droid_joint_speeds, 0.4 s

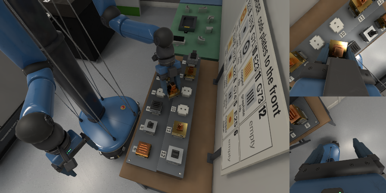R joints 41 -10 119 5 -98 155, 343 -417 131, 20 -5 -98, -25 -97 0, 94. L joints -23 13 88 10 -78 -23, 551 -22 123, 29 -31 -90, -72 -69 0, 53. Torso joints 831. Base. Camera 622 -439 685, -25 50 -83, 93 36 -7

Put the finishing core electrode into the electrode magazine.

[0.00, 0.00, 0.00, 0.00, 0.00, 0.00, 0.00, 0.26, -0.12, -0.01, 0.43, -0.25, -1.30, 0.54, 0.000, 0.000, 0.000, 0.000]
